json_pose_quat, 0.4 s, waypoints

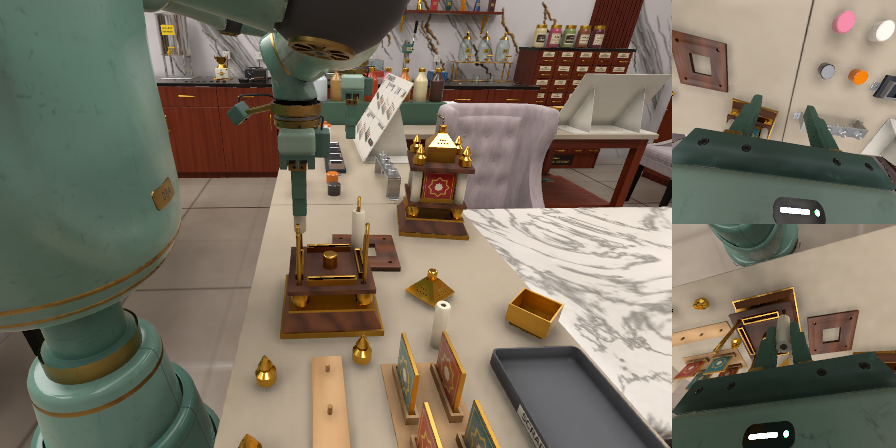R 309 90 159, 0 0 -100, 0 100 0, 18. L 419 418 201, 0 0 -100, 7 100 0, 59. Base. Camera 325 -437 386, 7 89 -44, 100 -7 2
{"right": {"position": [0.309, 0.090, 0.159], "rotation": [0.001, -0.001, 1.000, 0.002], "gripper": 0.018}, "left": {"position": [0.419, 0.418, 0.201], "rotation": [0.001, 0.034, 0.999, 0.001], "gripper": 0.059}, "base": [0.000, 0.000, 0.000]}

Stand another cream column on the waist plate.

{"right": {"position": [0.309, 0.089, 0.149], "rotation": [0.000, 0.000, 1.000, 0.000], "gripper": 0.013}}
